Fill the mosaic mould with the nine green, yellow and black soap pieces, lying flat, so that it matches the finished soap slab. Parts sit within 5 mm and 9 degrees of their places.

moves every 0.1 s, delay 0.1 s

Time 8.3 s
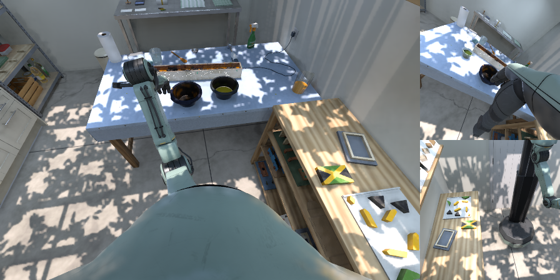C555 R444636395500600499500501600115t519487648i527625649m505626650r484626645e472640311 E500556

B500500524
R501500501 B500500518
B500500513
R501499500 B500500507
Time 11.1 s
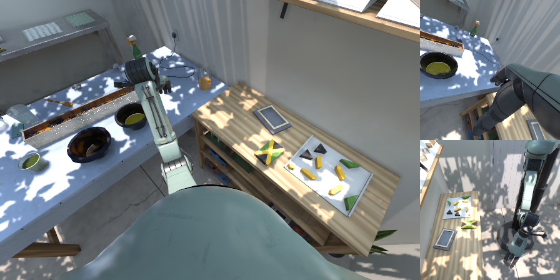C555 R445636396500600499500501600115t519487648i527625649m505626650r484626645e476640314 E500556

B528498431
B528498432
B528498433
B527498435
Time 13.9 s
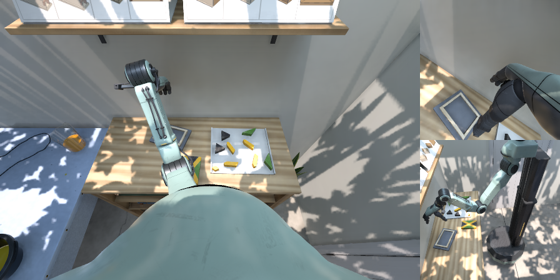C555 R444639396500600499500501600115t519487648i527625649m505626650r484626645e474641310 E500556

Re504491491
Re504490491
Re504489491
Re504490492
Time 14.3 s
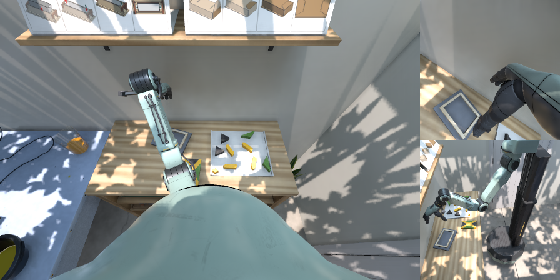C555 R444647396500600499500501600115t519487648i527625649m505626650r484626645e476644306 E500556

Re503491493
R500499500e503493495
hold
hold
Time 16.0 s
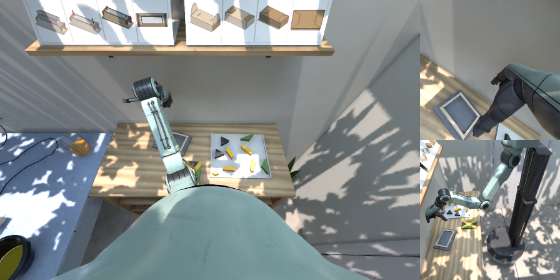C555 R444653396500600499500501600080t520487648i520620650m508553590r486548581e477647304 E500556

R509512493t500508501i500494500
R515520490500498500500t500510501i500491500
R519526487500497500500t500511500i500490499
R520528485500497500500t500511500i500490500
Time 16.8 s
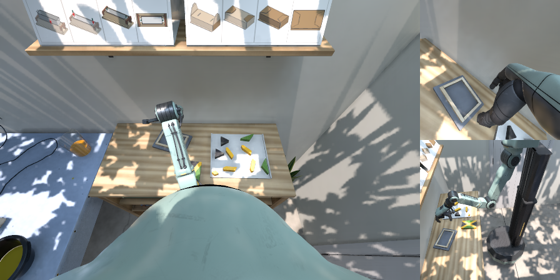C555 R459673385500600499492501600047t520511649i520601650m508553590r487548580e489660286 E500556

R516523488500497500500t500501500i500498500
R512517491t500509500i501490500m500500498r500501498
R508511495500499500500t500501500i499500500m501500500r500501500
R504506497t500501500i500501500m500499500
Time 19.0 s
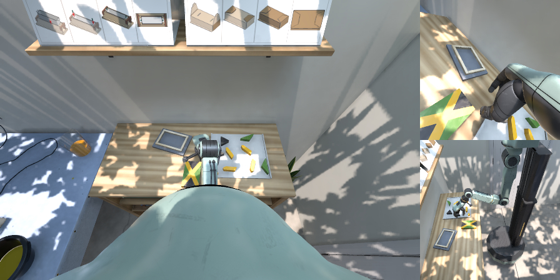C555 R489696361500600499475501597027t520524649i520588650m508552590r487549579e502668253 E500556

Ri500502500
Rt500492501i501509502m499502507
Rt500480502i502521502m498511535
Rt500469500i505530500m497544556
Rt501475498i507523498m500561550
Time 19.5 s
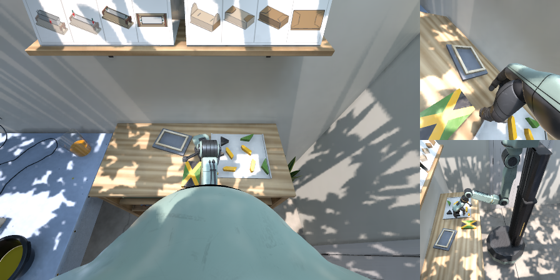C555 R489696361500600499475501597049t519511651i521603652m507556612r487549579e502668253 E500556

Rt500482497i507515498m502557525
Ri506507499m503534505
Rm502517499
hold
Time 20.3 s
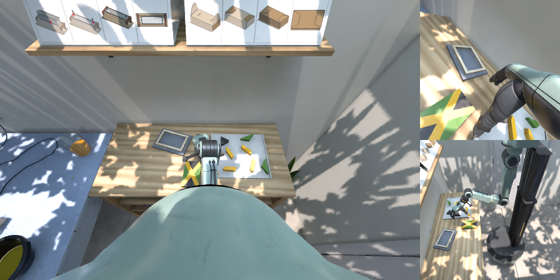C555 R489696361500600499475501597115t519487647i530623650m508626650r487549579e502668254 E500556

R514504516500497500500t500513501i501492500m500489500
R521506524500496500500i501492499m500489500
R525507530500495500500t500507500i500492499m500489500
R526507532500495500500t500503499i500491500m500489501
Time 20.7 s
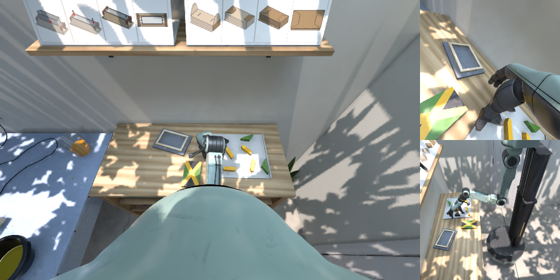C555 R496698370500600499470501595092t519501651i531613650m508613649r487549580e503667264 E500556

R526507530500495500500t500501498i500490500m500489500
R527508529501495500500t500504499i500495500m500495500
R528510529501495499500t500508500i500496500m500495500
R528512528501495499500t500501500i500499500m500499500
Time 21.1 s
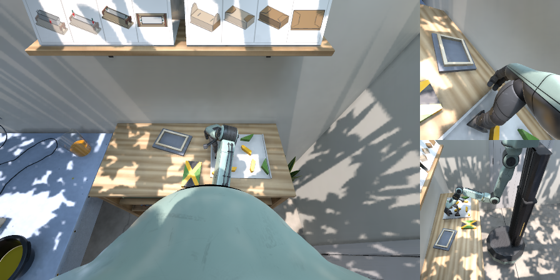C555 R508702383500600498462501593078t520505649i531603650m508602650r487549580e508663278 E500556

R526512527500495500500t500506501i500495500m500494500r500500499
R523510524500496500500t500501500i500499500m500499500r500500501
R519508519501497500500t500504500i500497500m500499500
R514506513501498499500t500503500r500500501
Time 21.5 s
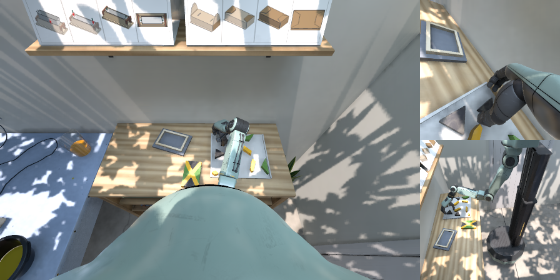C556 R519707394500600498456502590070t520510649i531600650m508598650r487549580e514658290 E500556

R509503508501498499500t500502500m500499500
Rt500512499i500494500m500494499r500500497
Rt500501500i500500499m500501500r500500499
Ri500501500m500502500
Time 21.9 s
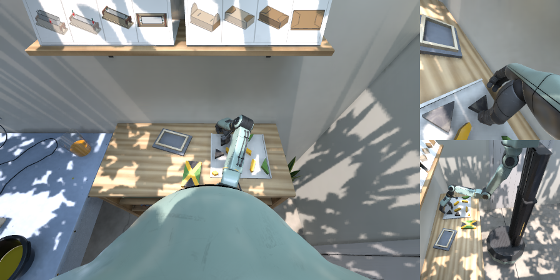C555 R522708398500600498453502588060t520517649i531596650m508596649r487549579e515657292 E500556

R500500500r500500501
R500501500m500501500r500500501
R501504500
R501507500
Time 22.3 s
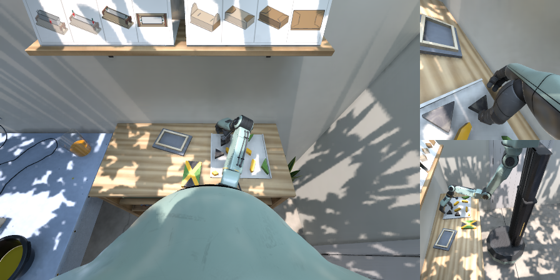C555 R523708398500600499454501589066t519514649i531599650m508599650r487549579e515657292 E500556

R502510500
R502511499
R501510499
R500509500
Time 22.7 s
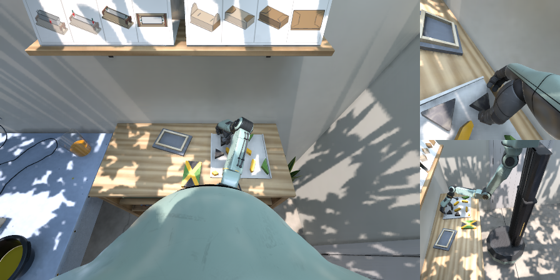C555 R523713397500600498454502589066t519513649i531599650m508599650r487549580e516657292 E500556

R500508500
R500508500
R500507500
R500505500
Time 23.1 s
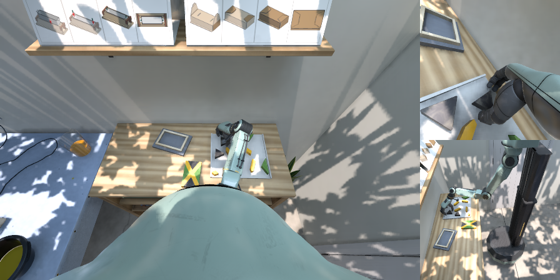C555 R523716398500600499454501589066t519513649i531599650m508599650r487549580e516657292 E500556

R500504500
hold
hold
R500500500
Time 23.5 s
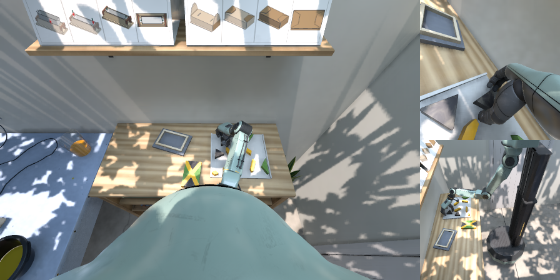C555 R523718398500600499454501589066t519513649i531599650m508599650r487549580e516657292 E500556

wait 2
Rt500503500i500497500m500497500
Rt500505500i500495500m500495500
Ri500495500
Rt500504500i500495500m500495500
Rt500504500i500495500m500495500
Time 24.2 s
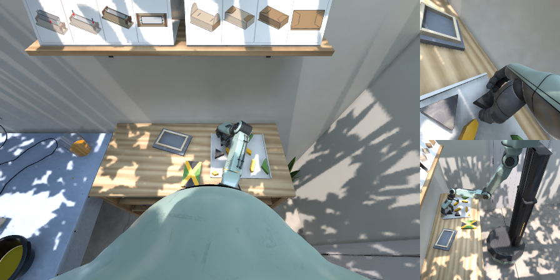C555 R523718398500600499454501589057t520518649i531594650m508594650r487549580e516657292 E500556

Rt500504500i500495500m500495500
Rt500504500i500495500m500495500
Rt500504500i500495500m500495500
Rt500505500i500495500m500495500
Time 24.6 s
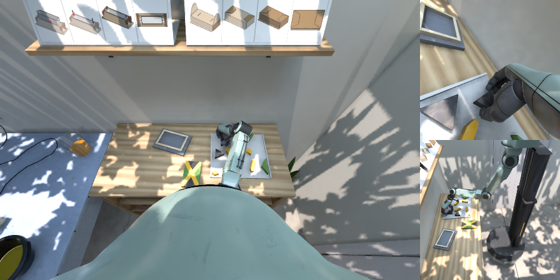C555 R523718398500600499454501589047t520522649i531588650m508588650r487549580e516657292 E500556

Rt500505500i500494500m500495500
Rt500501500i500494500m500495500
Ri500494500m500495500
Ri500493500m500495500
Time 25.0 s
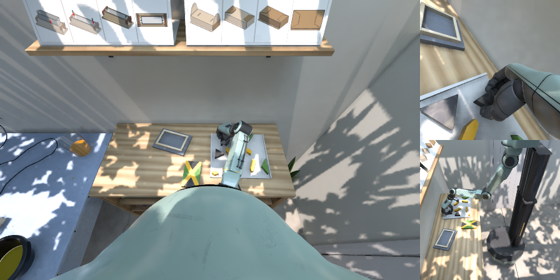C555 R523718398500600499454501589040t520524649i531583650m508583650r487549580e516657292 E500556

Rt500501499i500493499m500494499
Ri500492499m500494499
R500499500i499492499m500494499
R500497500m500495500
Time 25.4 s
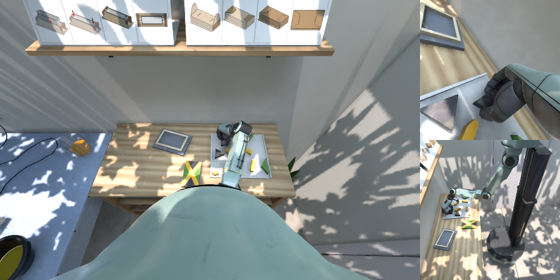C555 R523718398500600499454501589038t519520649i532577650m508579650r487549580e516657292 E500556

R500494500t500504500i499493500m500495500
R500492500t500504500i499493500m500494500
R498489500i499492499m500493499
R494485500i499490499m500493499
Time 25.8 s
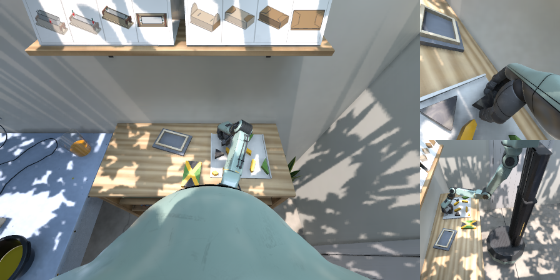C555 R523715398500600499454501589038t519517649i531573652m508575651r487549580e515657292 E500556

R491481501500501500500i499489499m500492499
R488479501500502500500m500492499
R480482502500502500500i499492498m500492499
R467491503499503500500t501510499i498492497m500497498
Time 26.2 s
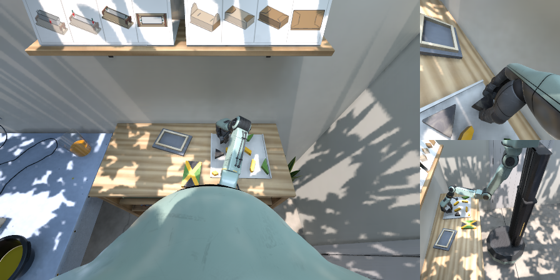C555 R519707398500600499455501590034t519516649i532568652m508570652r487549580e513658291 E500556

R458497503500504500500t501514498i498491497m500497497r500500497
R454499503500504500500r500500496
R454499503500504500500t501514499m500496498
R455499503500504501500t502513499m500495498r500500497
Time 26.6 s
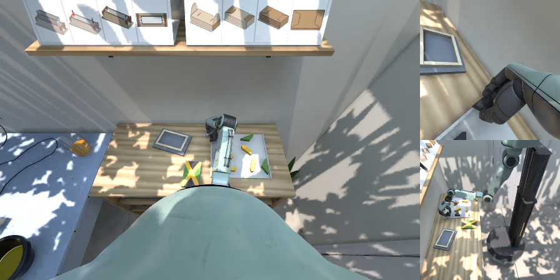C555 R500705399501600498461502592032t518518649i533567652m508571651r487549577e506659290 E500556

R455499502500504501500r500500497
R454498502501504500500
R454498502501504500500r500500497
R454499502500504500500r500501497
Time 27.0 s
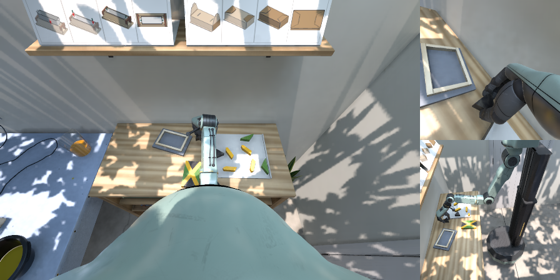C555 R480705400500600499467501594032t518518649i533567652m508571651r487549573e498659289 E500556

R454499502500504500500
R455499502500504501500
R456499501500504501500r500501498
R456499502501504500500
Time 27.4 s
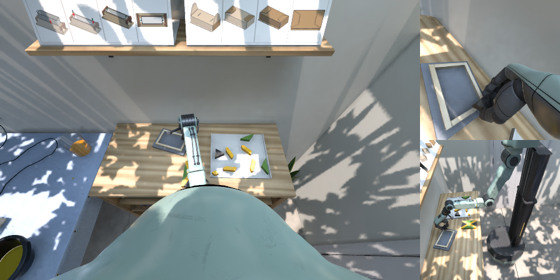C555 R460705401500600498473502596032t518518649i533567652m508571651r487550571e490657292 E500556

R457500502501504500500
R461502502500503500500
R467504502500502500500
R475507502500502500500
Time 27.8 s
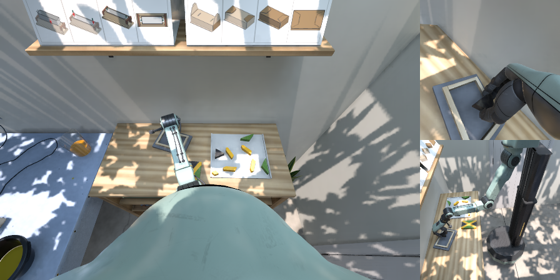C555 R442705402500600498478502598032t518518649i533567652m508571651r487550569e483654295 E500556

R481508502500502501500
R484508501
R487506501501501500500
R491505501
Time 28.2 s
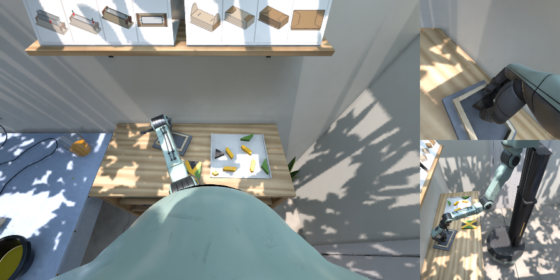C555 R433709403500600498481502598032t518518649i533567652m508571651r487550569e479652297 E500556

R494503501
hold
hold
hold
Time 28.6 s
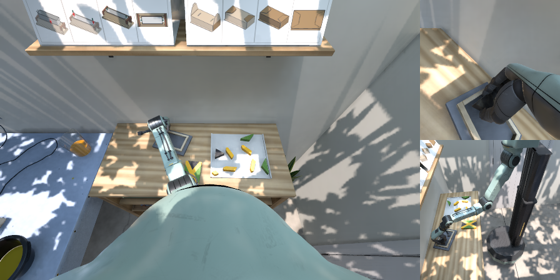C555 R431710404500600499481501598032t518518649i533567652m508571651r487550569e478652298 E500556

R499500500t503512499i497491497
R498501502
R497502503
R497503504
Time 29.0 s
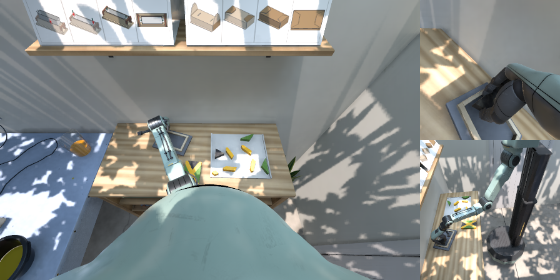C555 R430710404500600499481501598032t519518649i532567652m508571651r487550569e477651299 E500556

R498503503
R499504502
R500504501
R500504500
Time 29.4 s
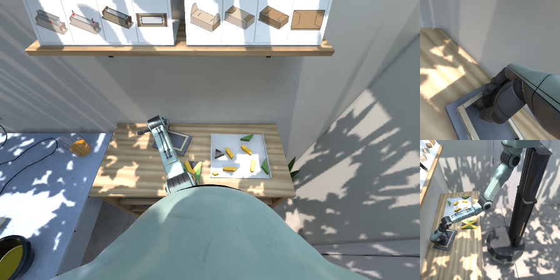C555 R430712405500600499481501598032t519518649i532567652m508571651r487550569e477650300 E500556

R500504500
R500505499
R501506499
hold
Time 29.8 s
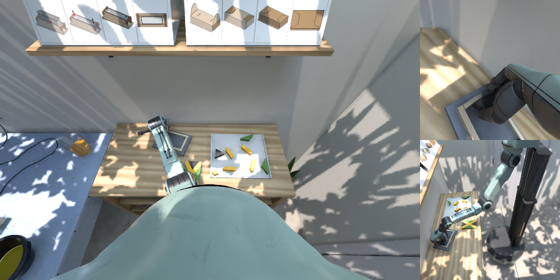C555 R429712406500600500481500598032t519517649i532566652m508570651r487550569e476650300 E500556

hold
R501504499
R501503499
R500501499
R500499499
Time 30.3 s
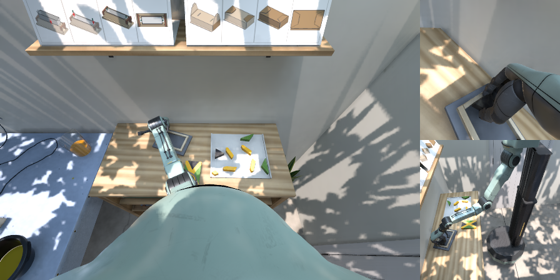C555 R429712406499600499481500598032t519517649i532566652m508570651r487550569e477650300 E500556

hold
hold
R501499500
R502499499
R502501499
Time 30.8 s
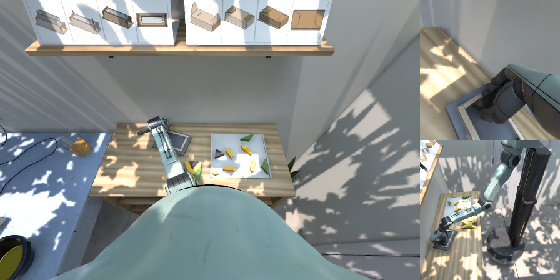C555 R430712405500600499481501598032t519517649i532566652m508570651r487550569e477650299 E500556

R502502500
R501502500
R500503500
Rt501513498m500496498
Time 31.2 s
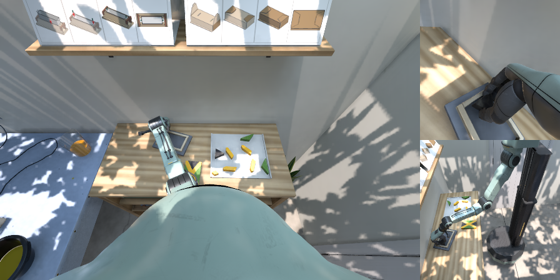C555 R430712405500600499481501598032t519517649i532566652m508570651r487550569e477650300 E500556

hold
hold
R500501499
R499500499
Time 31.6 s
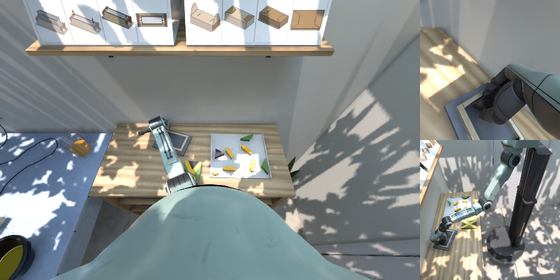C555 R430712405500600499481501598032t518518649i532566652m508570651r487550569e477651299 E500556

R498499500
R497499501
hold
hold
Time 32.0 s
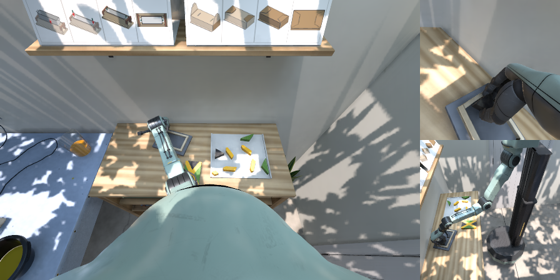C555 R429712405500600499481501598032t518518649i532566652m508571651r487550569e477650300 E500556

hold
Rt499494500i500502500m500502500
Rm499502500
Rt499494500
Rt499494500i500502501m499502500
